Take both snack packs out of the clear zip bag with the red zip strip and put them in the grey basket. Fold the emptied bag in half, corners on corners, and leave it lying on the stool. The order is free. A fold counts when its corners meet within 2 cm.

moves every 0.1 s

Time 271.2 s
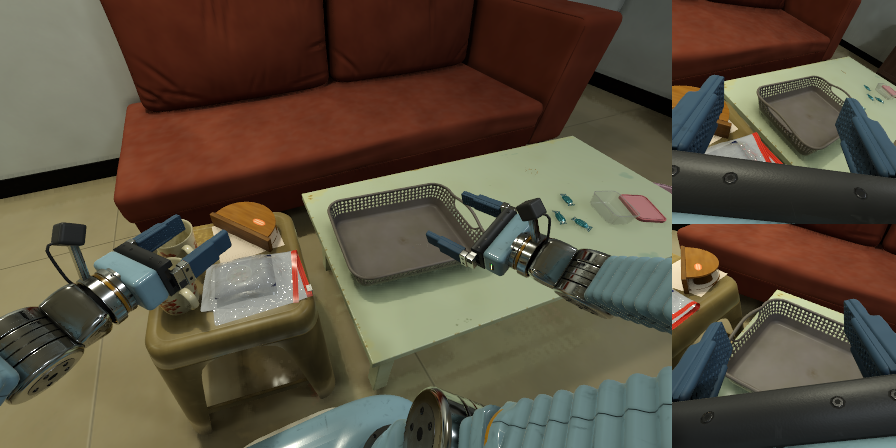C545 R555605355439521577569465564094e569539254 L453591333548511587587485454094e421539216

R500498499 L500499499
R498499499501498498500
R494501499501496495493
R488503499502492492500
R483504499502489488495
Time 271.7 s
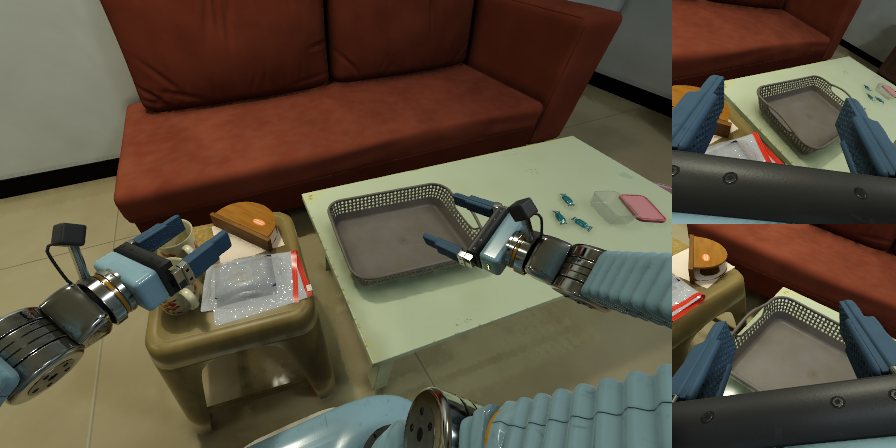C545 R552606354435525572560459568082e569538255 L453591333548511587587485454094e421539216

R481505498503487486500 L500498500
R480506498503486485495
R481506498503486485500
R481505498503487486496
R481506498503487485500
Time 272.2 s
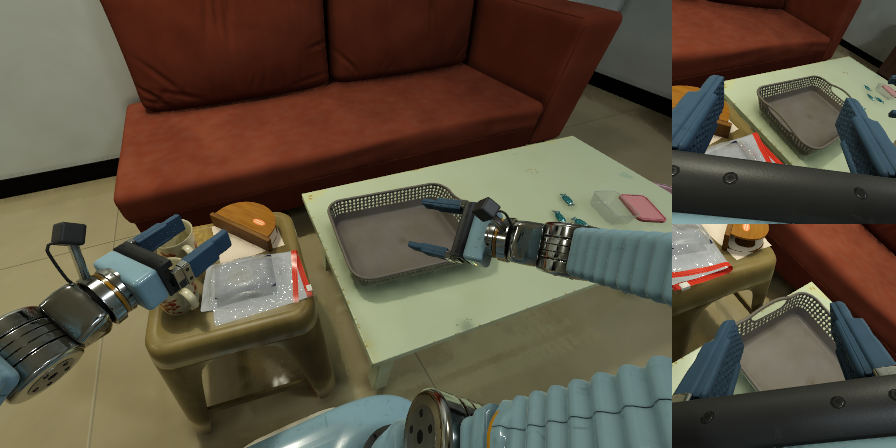C545 R542610354428539557530443576073e569538257 L453591333548511587587485454094e421539216

R481506498503486485495
R482506498503486485500
R482506498503486486496
R482506498503487485500
R483506498503487485495
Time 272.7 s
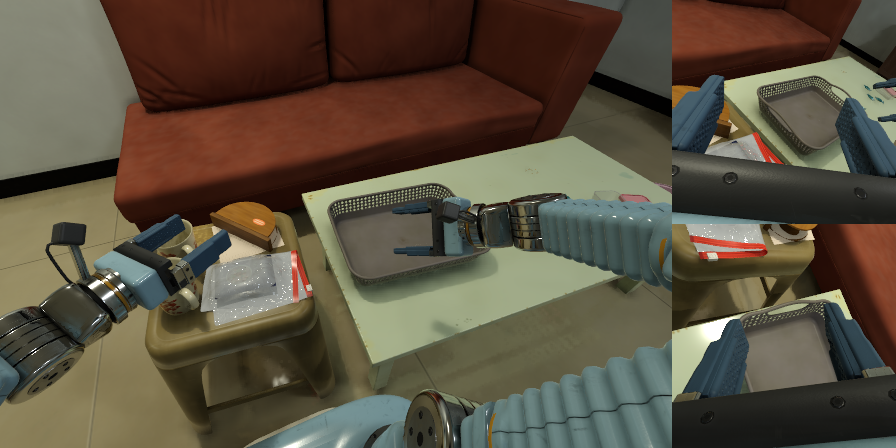C545 R532614353429556542494435576059e570538260 L453591333548511587587485454094e421539216

R483505498503487486500
R483505498502486486495
R483506498503486485500
R484506499503487485496
R483505498503487485500
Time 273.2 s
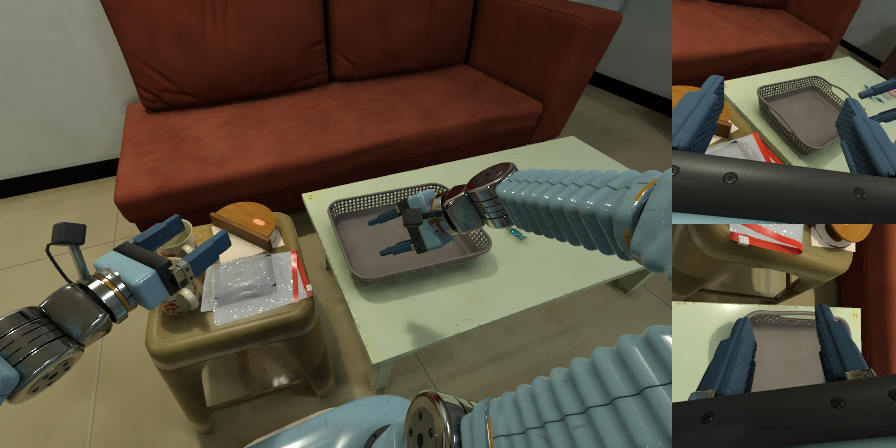C545 R524617352437572529460438567050e569538264 L453591333548511587587485454094e421539216

R484505498503487486495
R484505499503486486500
R484506499503486485496
R484505499503487485500
R484505499503487486495
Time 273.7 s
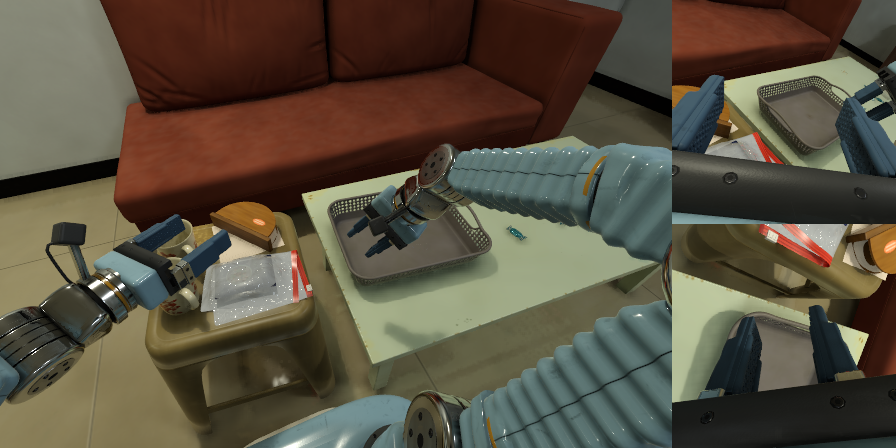C545 R515621352452585520431449551036e568537271 L453591333548511587587485454094e421539216

R484505499503486486500
R485505499503486485495
R485505499503487485500
R485505500503487486496
R486506500503486486500
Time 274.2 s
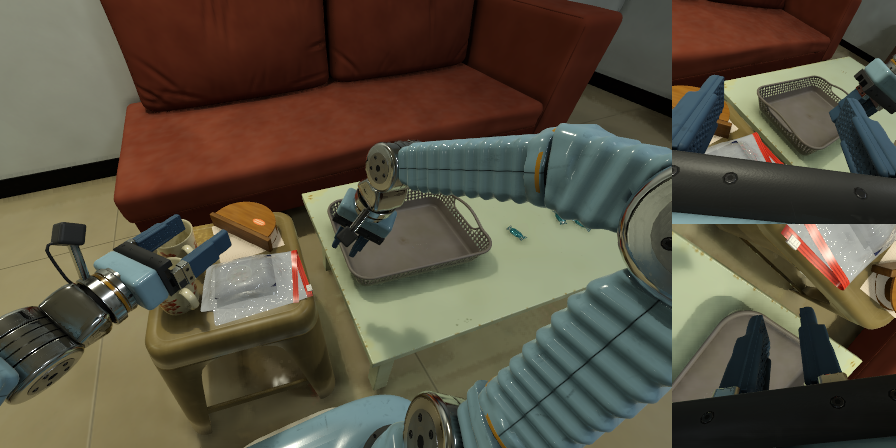C545 R507624352471595515410468529027e566538281 L453591333548511587587485454094e421539216

R486506500503486485495
R487507500503487485500
R488508500503487486500
R486512500502486487500
R482517500499484490500
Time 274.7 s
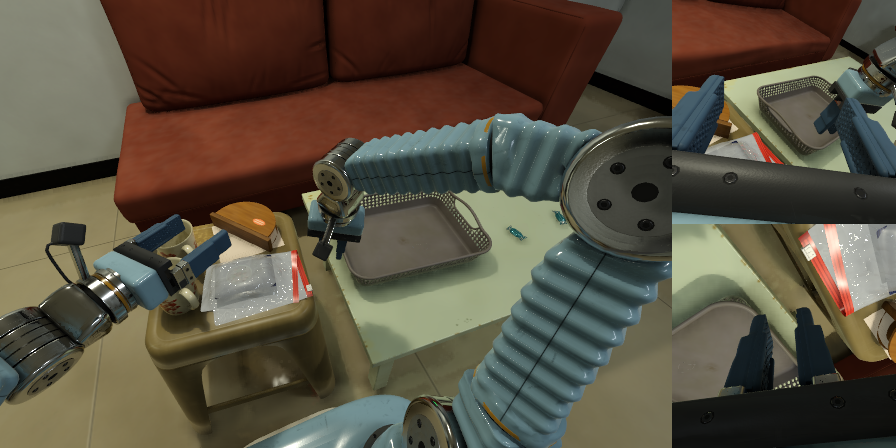C545 R500630352492599514400491504022e564541295 L453591333548511587587485454094e421539216

R479526499496483492500
R479533498495482494503
R479537498494482496500
R481537498494483496496
R485531499495486497500e486523535
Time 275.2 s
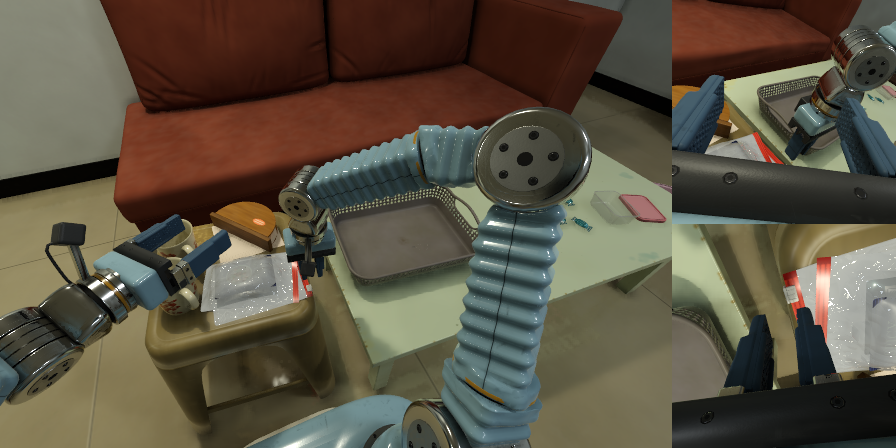C545 R490648352499600503404500474021e555550317 L453591333548511587587485454094e421539216

R490521499496490498500
R495510499498494499500
R498503499
hold
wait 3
R500498499
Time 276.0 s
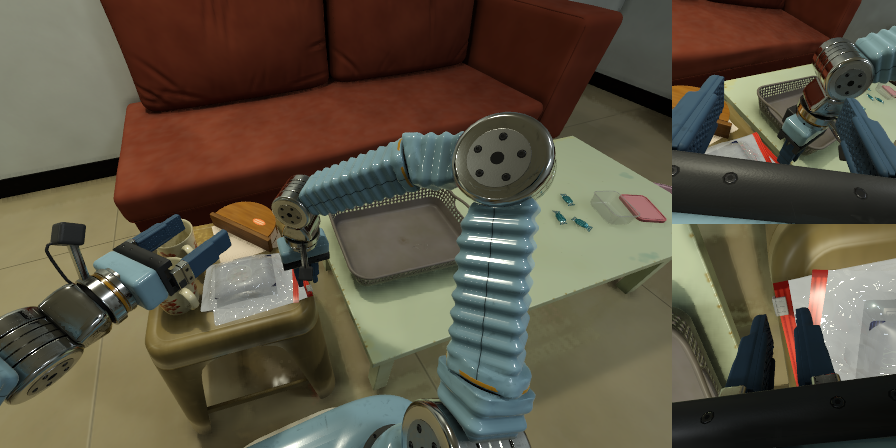C545 R488652352500600500406500467021e552555324 L453591333548511587587485454094e421539216

R500497499
hold
hold
hold
R501503499
R501508499
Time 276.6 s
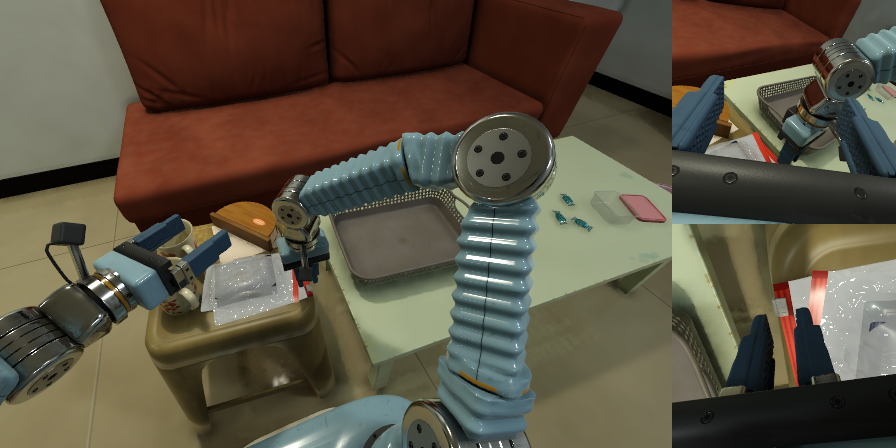C545 R488653351500600500406500467021e552555324 L453591333548511587587485454094e421539216

R502511499
R501510499
R501507499
R501505499
hold
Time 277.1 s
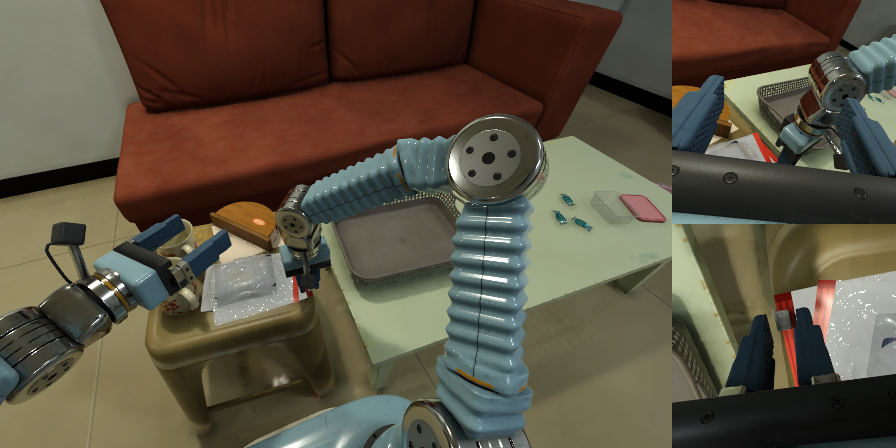C545 R488658351500600500406500467021e552556325 L453591333548511587587485454094e421539216

hold
R500499500
R500499500500500500479
hold
hold
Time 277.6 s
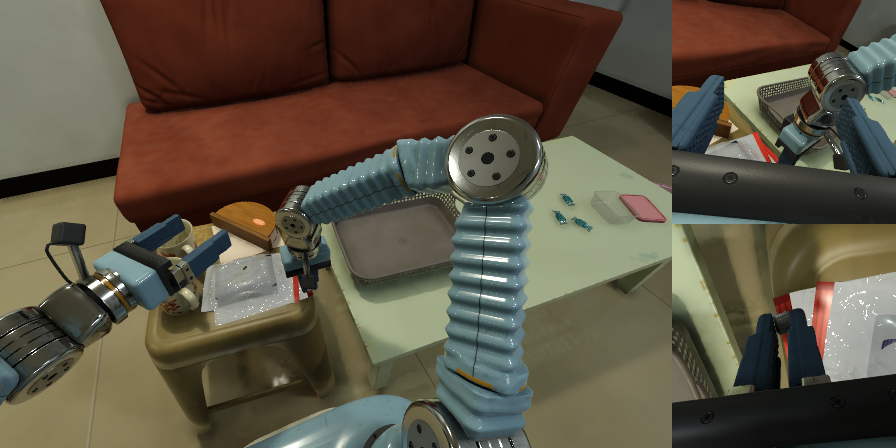C545 R488658351500600500406500467013e552557326 L453591333548511587587485454094e421539216

hold
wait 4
R500494499499501500500 L499497498500502502500
R501488498498502501500 L498494496500504504500
R501478497496504501500 L496489493499506506500
R501470496494506500500 L494485490499508508491
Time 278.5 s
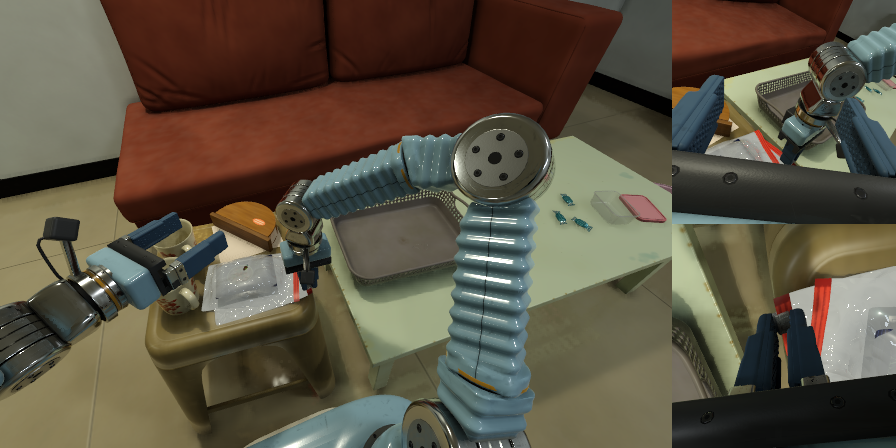C545 R489654350499600497405499470013e553555324 L452589331552514584585489449094e422540213

R499469496492508500500 L494480489499510510500
R498471495490509501500 L495477488498511512479
R497473494488511501500 L495472487498512513500
R496472493486512501500 L495469486498513514487
R495471494486513501500 L495467486498514514500
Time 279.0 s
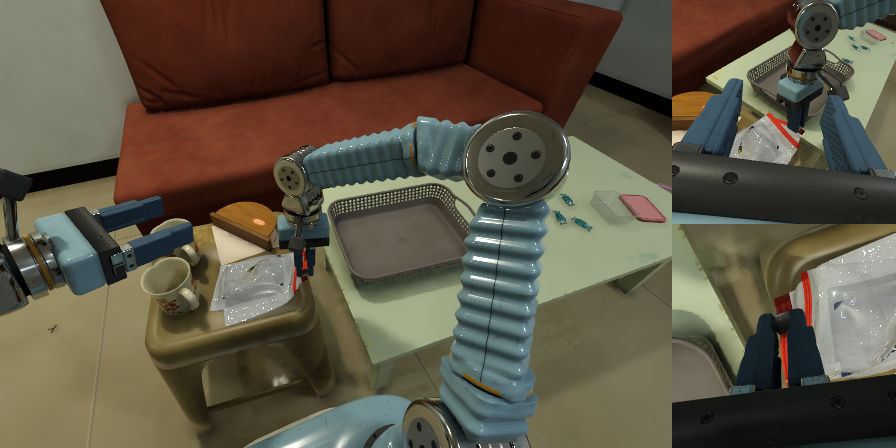C545 R487639348496598479401494487013e554554322 L449577325563528572575504434060e423541206

R495470494486514501500 L495464485498514515488
R494469493486514501500e502504505 L495464484498514515500
R494469493485513501500 L495464484498514514487
R494469494485513501500 L495464485498514514500
R494468494486513501500 L496465486498515514487
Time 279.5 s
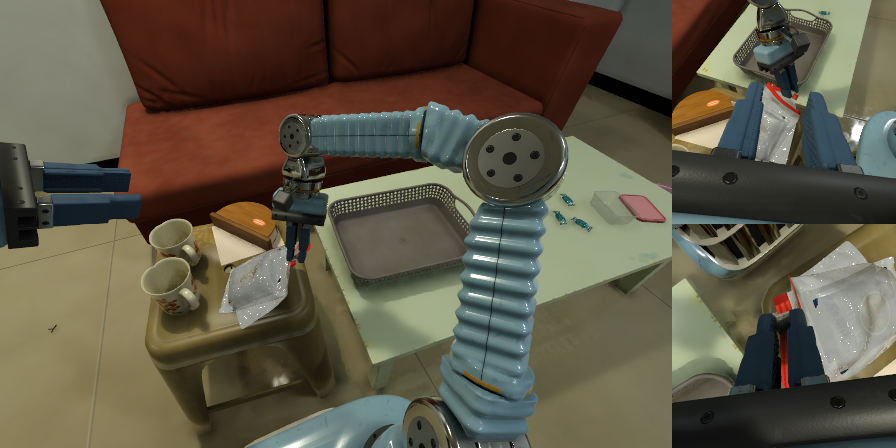C545 R484624345487590457401492513013e555555323 L446560318568548555554518418035e424540208

R495468494486513501500 L500470491498515514500
R495468494486513501500 L504476496498514514500
R495468494486514501500 L507482501498512512500
R495467494486514501500 L509488503499511510500
R495467494485514501500 L511493506499509508500
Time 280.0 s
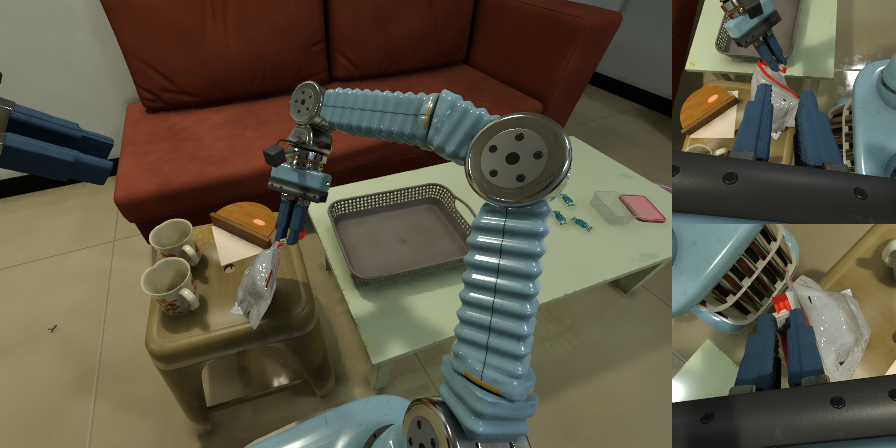C545 R482608342474577442407497538012e556555322 L447549316566565538530524408022e422538220

R495467494485513501500 L513496509499509508500
R495467494485513502500 L514498512499508508500
R496467495486514502500 L515500513499508508500
R496467495485514501500 L516501514499508508500
R496467495485514501500 L517502514499509508500
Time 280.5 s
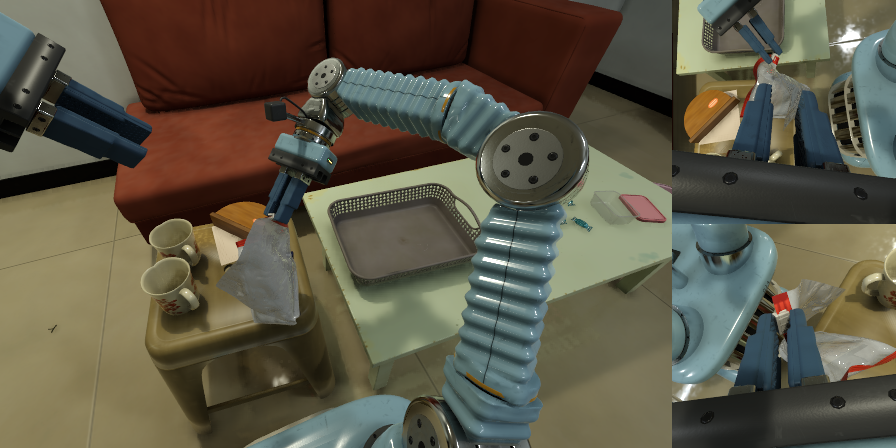C545 R479592339457560433419508558012e558553320 L454549322561575527512525404022e423538234

R495468495485514501500 L516502515499508508500
R496467495486513502500 L516501515499508508500
R495467496486513502500e509496491 L516502515499508508500
R496467496486513501500e509496490 L516502515499508508500
R496468497486514501500 L516501514499508508500
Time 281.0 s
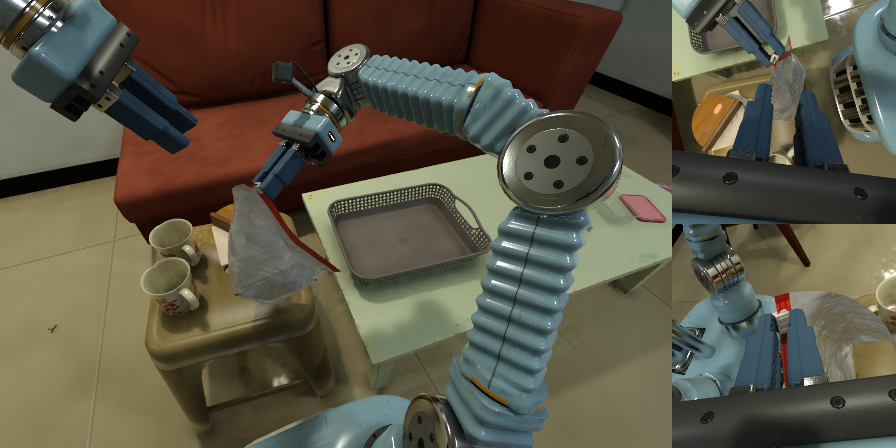C545 R477575338440542432435524572012e562550315 L462550330552584517494523403022e427540251

R496468497487513501500 L515501514499508508500
R496473497488511501500 L512501512500506507500
R497478497490509501500 L510501510500505506500
R498484498494506501500 L507500506500504504500
R499490499497504501500 L505500503
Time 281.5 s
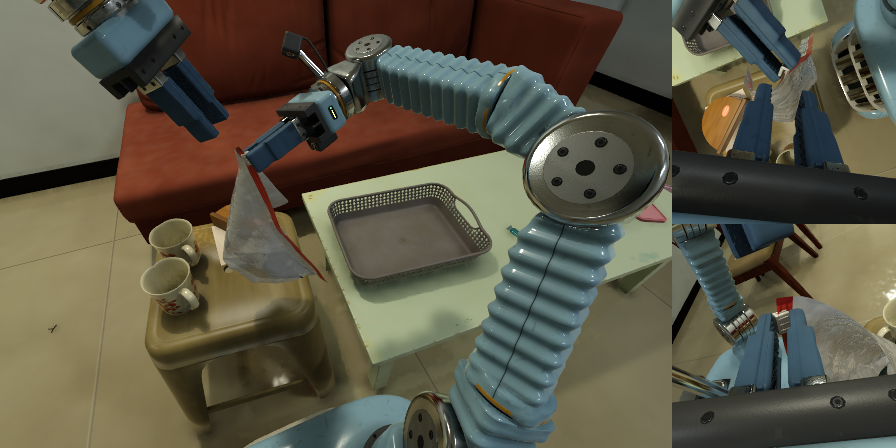C545 R475563337427529437448537577012e564547308 L468551336543589511481520404022e434543264

R499494499
L500498499500500500500
hold
hold
L500499499
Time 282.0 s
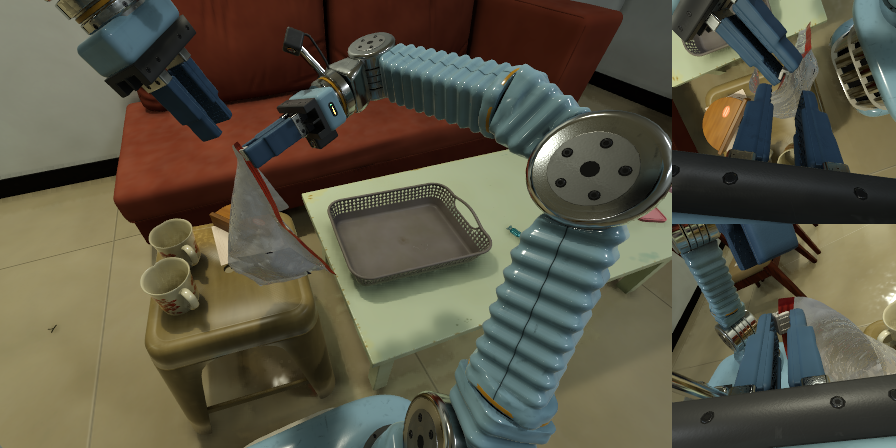C546 R475562337426528438449538577012e564546307 L468551337543590510481520404022e434543265

hold
R499499498499500500500
hold
R499499498500500500500
hold
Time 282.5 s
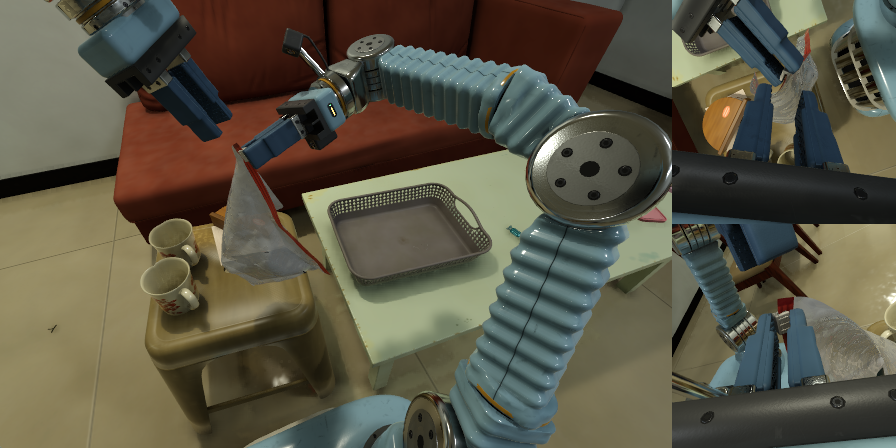C545 R475562336426527438449539577012e564546307 L468551337543590510481520404022e434543265

hold
hold
hold
hold
hold
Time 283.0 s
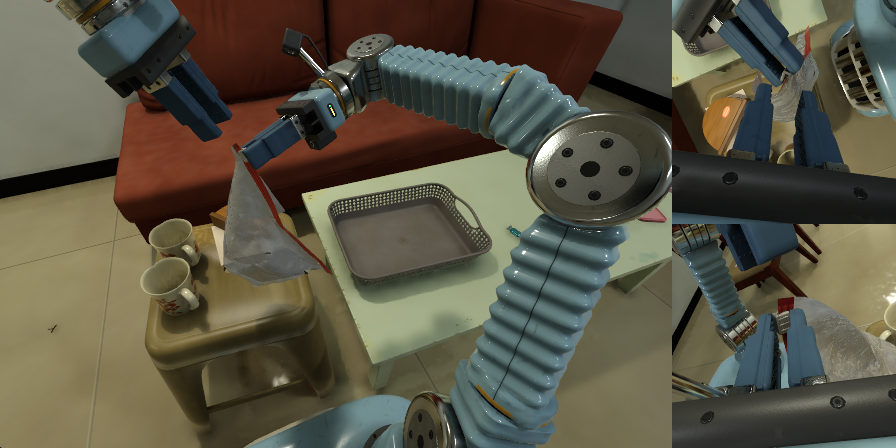C545 R475562336426527438449538577012e564546307 L468551337543590510481520404022e434543265

hold
hold
hold
hold
hold
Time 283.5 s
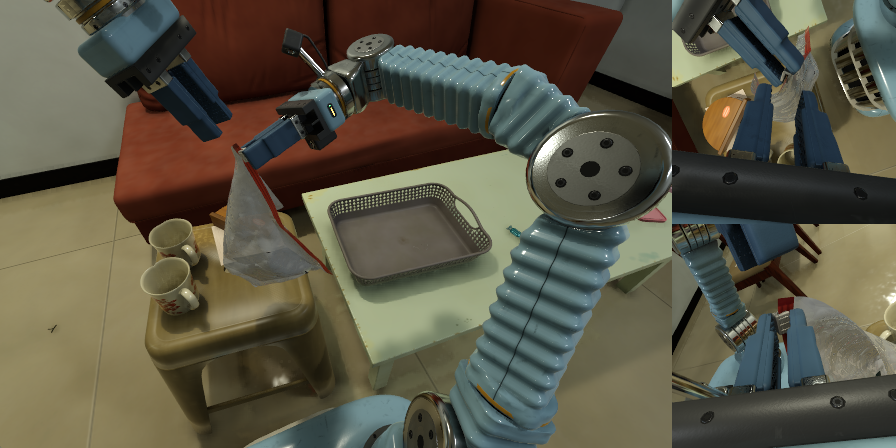C545 R475562336426527438449538577012e564546307 L468551337543590510481520404022e434543265

hold
hold
hold
hold
hold
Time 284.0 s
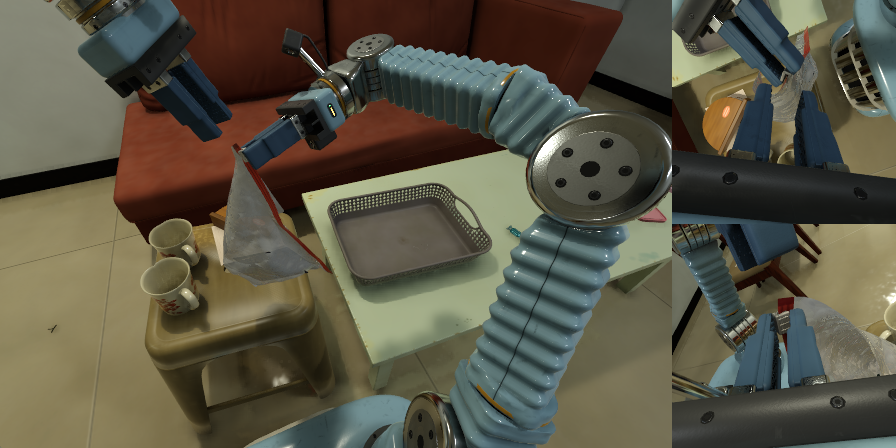C545 R475562336426527438449538577012e564546307 L468551337543590510481520404022e434543265

hold
hold
hold
hold
hold
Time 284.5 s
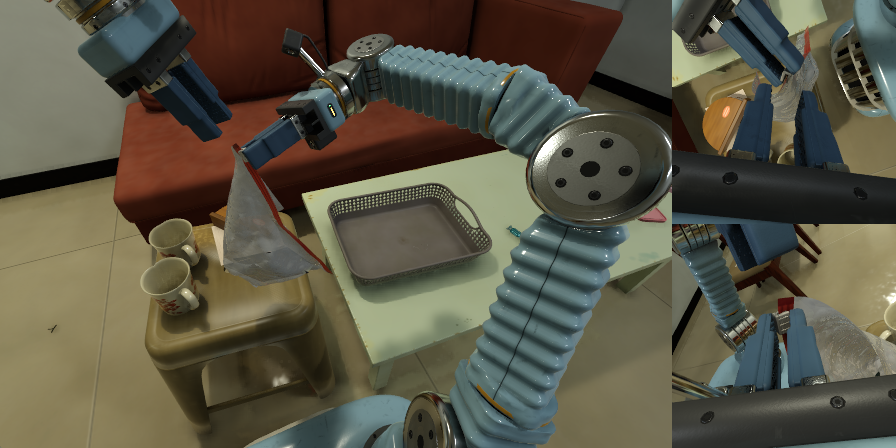C545 R475562336426527438449538577012e564546307 L468551337543590510481520404022e434543265

hold
hold
hold
hold
hold
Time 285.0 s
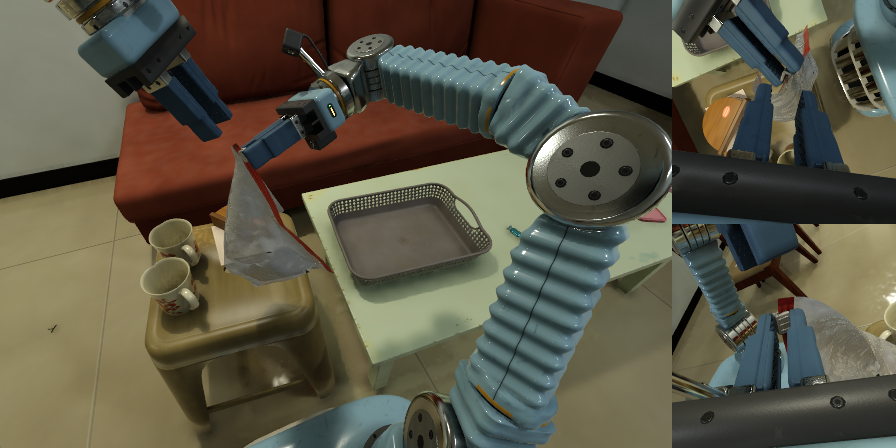C545 R475562336426527438449538577012e564546307 L468551337543590510481520404022e434543265

hold
hold
hold
hold
hold
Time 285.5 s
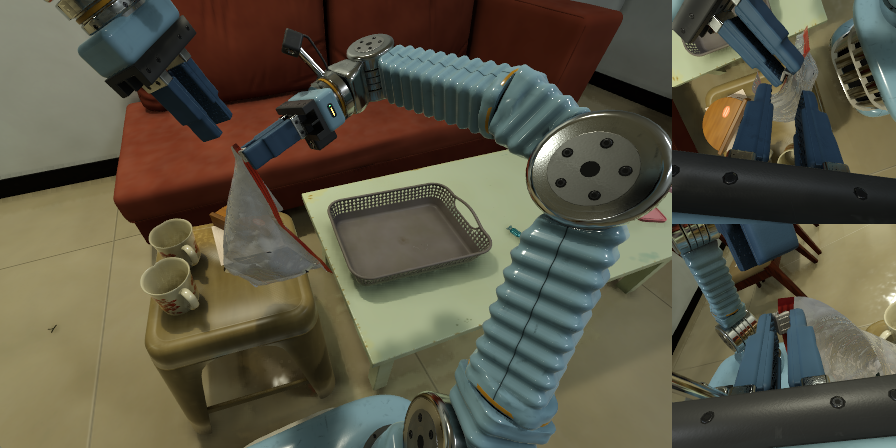C545 R475562336426527438449538577012e564546307 L468551337543590510481520404022e434543265

hold
hold
hold
hold
hold
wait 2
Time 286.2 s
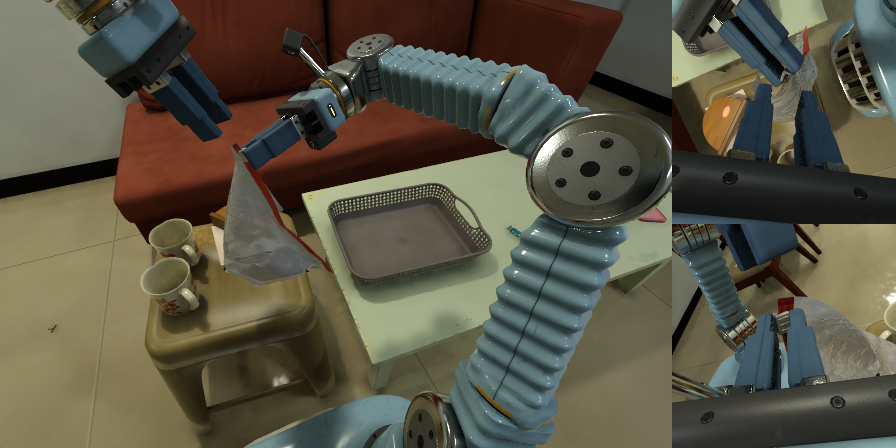C545 R475562336426527438449538577012e564546307 L468551337543590510481520404022e434543265

L501509502499501494496
L503518504498502489493
L503518503498502490500
L505512501
L505507500
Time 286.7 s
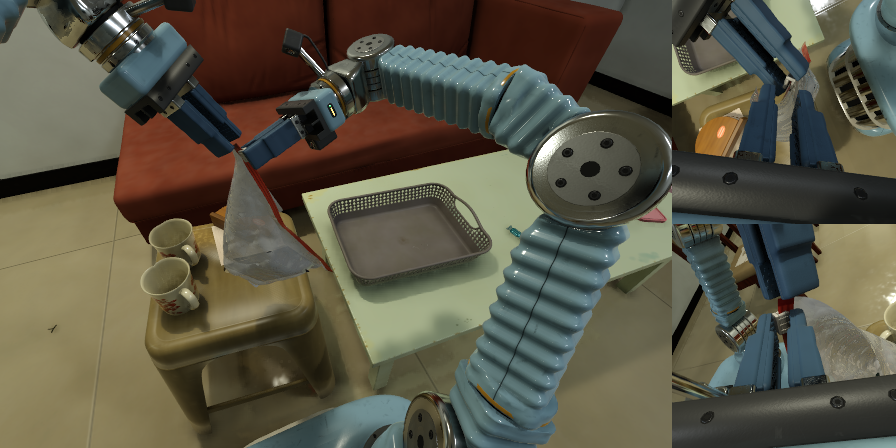C546 R475562336426527438449538577012e564546307 L470559338553584507481520404015e430543263

L504505500500500500497
hold
L500500499
hold
L500499499500500500486
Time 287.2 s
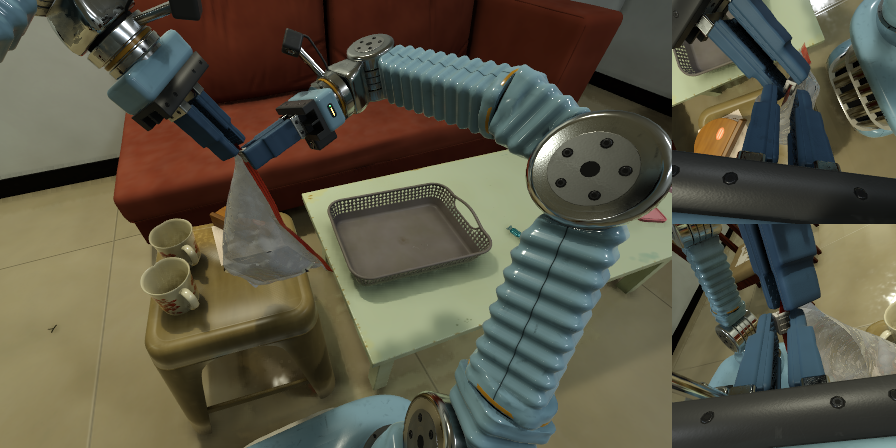C545 R475562336426527438449538577012e564546307 L471560339553584507481520404007e429543262

hold
L500498500
hold
hold
hold
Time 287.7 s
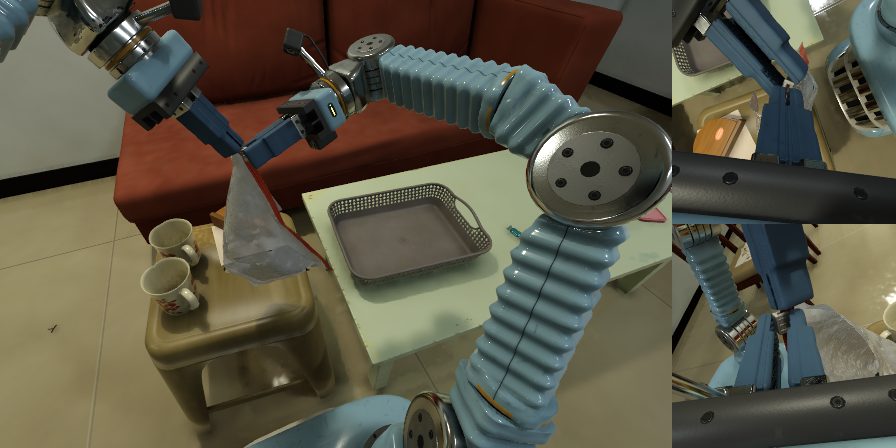C545 R475562337426527438450538577012e564546307 L471560338553584506480520404002e430543262

hold
hold
hold
hold
hold
